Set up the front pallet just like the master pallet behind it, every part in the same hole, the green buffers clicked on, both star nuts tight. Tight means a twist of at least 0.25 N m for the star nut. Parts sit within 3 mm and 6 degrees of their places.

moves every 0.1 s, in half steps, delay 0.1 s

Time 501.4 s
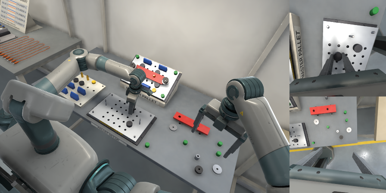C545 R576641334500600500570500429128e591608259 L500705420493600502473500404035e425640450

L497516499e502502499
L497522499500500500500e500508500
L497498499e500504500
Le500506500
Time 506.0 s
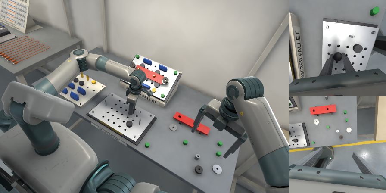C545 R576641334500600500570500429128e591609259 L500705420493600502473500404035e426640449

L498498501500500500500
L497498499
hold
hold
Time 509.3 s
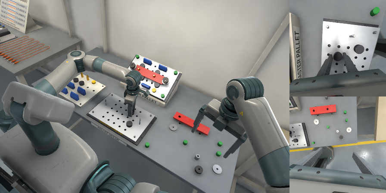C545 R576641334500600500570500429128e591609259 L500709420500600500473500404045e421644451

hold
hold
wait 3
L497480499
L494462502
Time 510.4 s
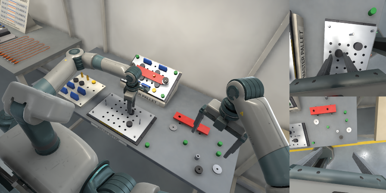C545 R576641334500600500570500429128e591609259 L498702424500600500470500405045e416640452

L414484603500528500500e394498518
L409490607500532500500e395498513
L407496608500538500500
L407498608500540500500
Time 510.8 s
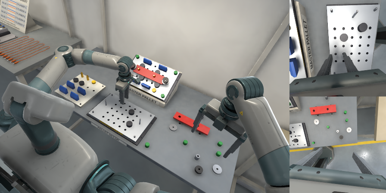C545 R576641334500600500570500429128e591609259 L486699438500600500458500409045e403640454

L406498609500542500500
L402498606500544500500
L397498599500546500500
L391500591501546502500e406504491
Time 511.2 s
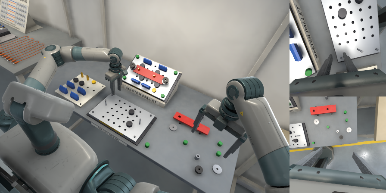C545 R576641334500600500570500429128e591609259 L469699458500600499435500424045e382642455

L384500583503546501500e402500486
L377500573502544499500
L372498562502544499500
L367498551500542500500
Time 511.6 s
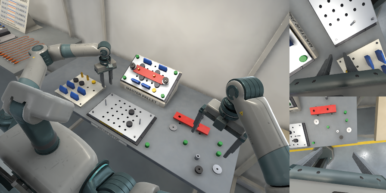C545 R576641334500600500570500429128e591609259 L451699471500600500418500443045e366642452

L362500538501540502500
L361502528501538502500
L366504519500532500500e396500456
L377506512500528500500e407504457
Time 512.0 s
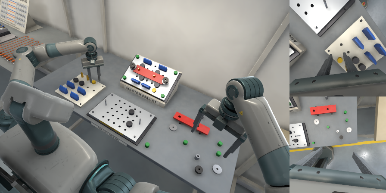C545 R576641334500600500570500429128e591609259 L429700478500600500407500463045e348644446

L394510507500520500500e422504460
L415514504501516502500
L443520503
L468522501500506500500
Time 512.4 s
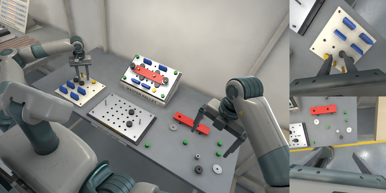C545 R576641334500600500570500429128e591609259 L412702479500600500403500474045e336644440

L486516497500502500500
hold
hold
hold
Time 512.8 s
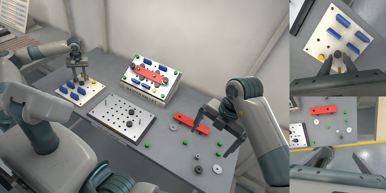C545 R576641334500600500570500429128e591609259 L409704480500600500403500475045e335645439

hold
hold
hold
L501498497
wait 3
L500510500
L500520500
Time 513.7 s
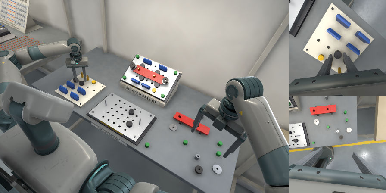C545 R576641334500600500570500429128e591609259 L409704479500600500403500475045e335645439

L497530499
L497530499
L497524499
L499516498
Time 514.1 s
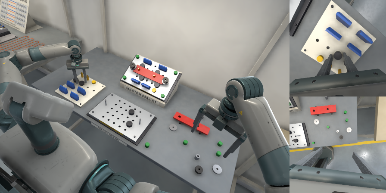C545 R576641334500600500570500429128e591609259 L409708480500600500403500475045e335647439

hold
hold
L499500498
L499500498500500500460
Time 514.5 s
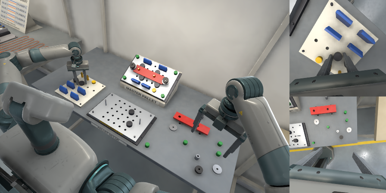C545 R576641334500600500570500429128e591609259 L409711480500600500403500475045e335647439

L499498498500500500460
L499498498500500500464
hold
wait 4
L499480498
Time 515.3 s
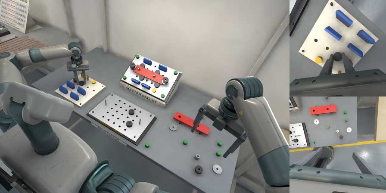C545 R576641334500600500570500429128e591609259 L409711480500600500403500475035e335648439

L502458499
L516430497
L535412496
L567414493e560464533
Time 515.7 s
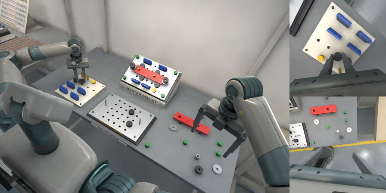C545 R576641334501600500570500429128e591609259 L410704479500600500403500475035e335646439

L596426491
L618446486
L629462481
L631478469
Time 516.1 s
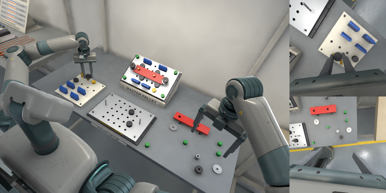C545 R576641334501600500570500429128e591609259 L429692478500600499403499475035e351640447

L629486457
L622492438e600490529
L613496423e590486522
L598496405
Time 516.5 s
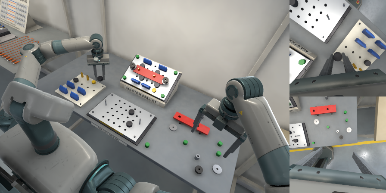C545 R576641334500600500570500429128e591609259 L447691471499600500403499475035e364639451

L584498392
L568498381
L556498373
L546498369
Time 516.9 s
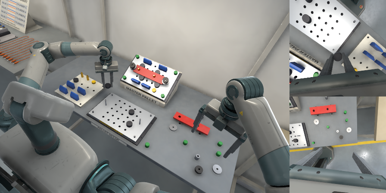C545 R576641334500600500570500429128e591609259 L462691451500600501403500475035e378637454

L539500365
L537504364
L534512367e575496502
L531522375e574496500
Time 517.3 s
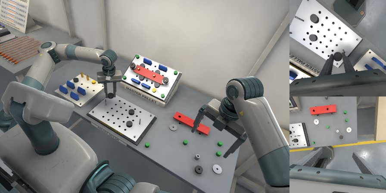C545 R576641334500600500570500429128e591609259 L468692432500600501403500475035e386637455

L528534390e570506500
L520546415
L514552442
L505546467
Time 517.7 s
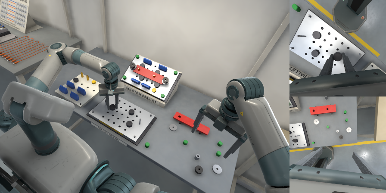C545 R576641334500600500570500429128e591609259 L473699414500600500403500475035e399638455

L500536485
L498522494
hold
hold
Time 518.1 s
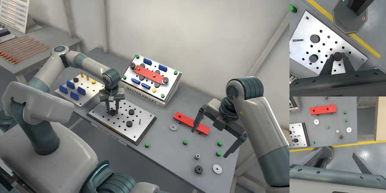C545 R576641334500600500570500429128e591609259 L473704412500600500403500475035e400641455

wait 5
L496496500
hold
hold
L497498499
hold
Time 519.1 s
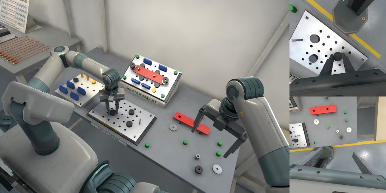C545 R576641334500600500570500429128e591609259 L473704413500600500403500475035e400641455

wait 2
L497500499
L496504500
L496508500
L497510499
L497512499
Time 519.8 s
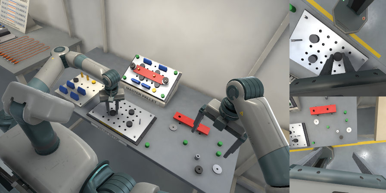C545 R576641334500600500570500429128e591609259 L473705413500600500403500475035e400642455

L497512499
L497512499
L497512499
L497512499
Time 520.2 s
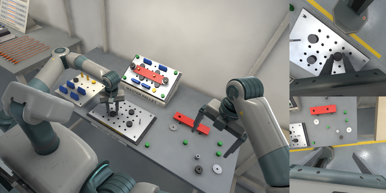C545 R576641334500600500570500429128e591609259 L473707413500600500403500475035e400644455

L497510499
hold
hold
hold
L498502501500500500510
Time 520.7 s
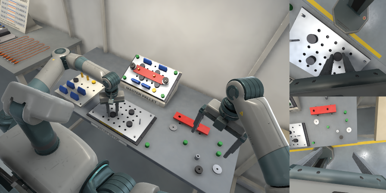C545 R576641334500600500570500429128e591609259 L473708413500600500403500475035e399645455

L498500501500500500509
hold
hold
hold
hold
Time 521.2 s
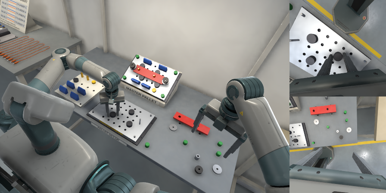C545 R576641334500600500570500429128e591609259 L473708413500600500403500475044e400645455

hold
L498478501
L495456504
L481430517
L462420534
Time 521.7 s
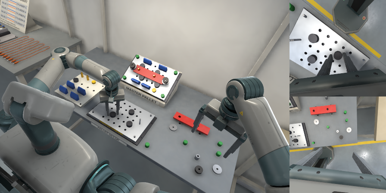C545 R576641334500600500570500429128e591609259 L473703414500600500403500475044e399641455

L436426558
L413444581
L399464594
L392480602e362502484
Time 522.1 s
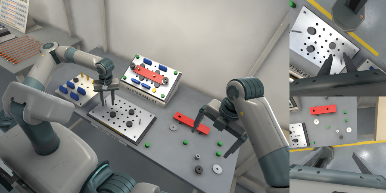C545 R576641334500600500570500429128e591609259 L461693425500600500403500475044e382637454

L392490602e368502477
L390494602
L390498602
L390498602
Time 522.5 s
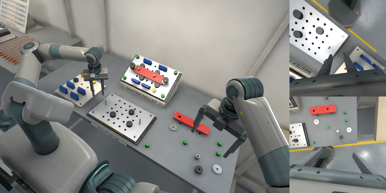C545 R576641334500600500570500429128e591609259 L444692442500600499403500476044e360638450

L391500604
L391498604
L390498602
L390500602e428508464
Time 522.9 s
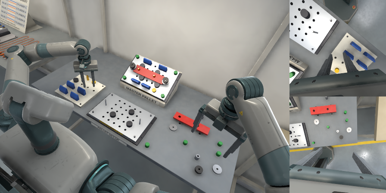C545 R576641334500600500570500429128e591609259 L426692459500600499403500475044e344641444

L392504602e440504467
L393508601e444504467
L396518597
L406528589
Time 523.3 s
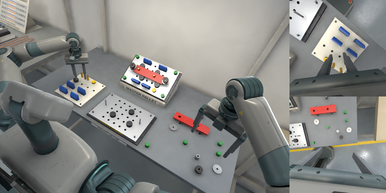C545 R576641334500600500570500429128e591609259 L411693474500600499403500475044e336641440

L424542572
L444552553
L467550530
L484540513
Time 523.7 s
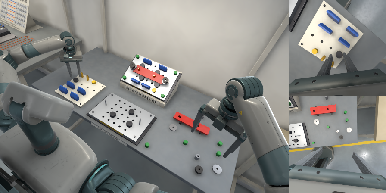C545 R576641334500600500570500429128e591609259 L398701486500600499403500475044e330645436

L495524504
hold
hold
hold
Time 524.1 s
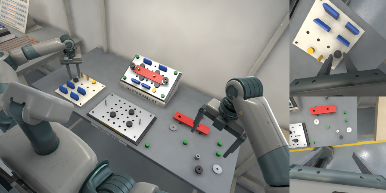C545 R576641334500600500570500429128e591609259 L397704487500600500403500475044e330646436

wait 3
L501498497
L503498497
hold
hold
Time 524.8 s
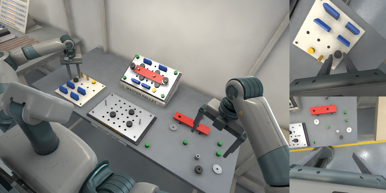C545 R576641334500600500570500429128e591609259 L398704487500600500403500475044e330646436

hold
hold
L497508497
L495520498
L495530498
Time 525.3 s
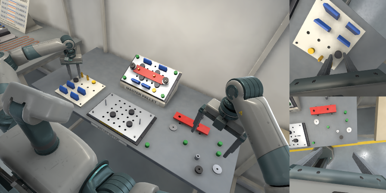C545 R576641334500600500570500429128e591609259 L398705487500600500403500475044e330646436

L497530499
L499524498
L499516498
L499508498
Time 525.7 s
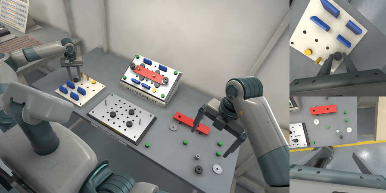C545 R576641334500600500570500429128e591609259 L397710487500600500403500475044e330648436

hold
hold
L499498498502500499460
L499498498502500499460
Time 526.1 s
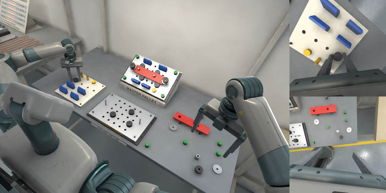C545 R576641334500600500570500429128e591609259 L397711487500600500403500475043e330648436

L499498498500500500465
hold
hold
hold
